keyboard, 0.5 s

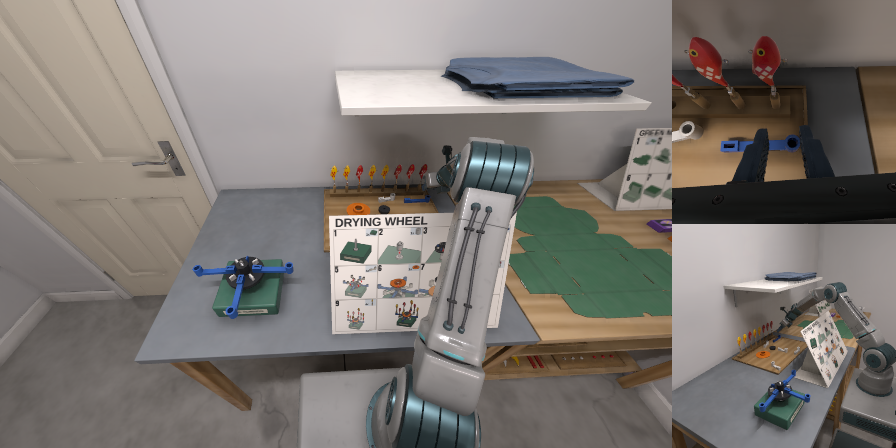R 359 533 758, -4 77 64, 99 -4 11, 30. Base. Camera 615, 0 69 72, 100 0 0

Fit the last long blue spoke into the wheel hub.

> d9 f11 w2 e1 j1
